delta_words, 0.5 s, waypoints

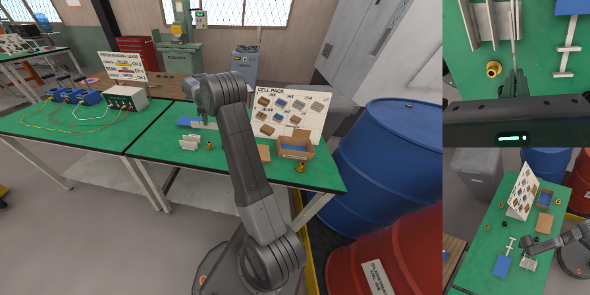R -89 476 719, 1 100 0, 17 0 98, 2. Base. Camera 602, 0 68 73, 100 0 0

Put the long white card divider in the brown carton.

R right 192 up 11 near 44 tipnear 3 ccw 2 tipright 2 close 2 B500500500
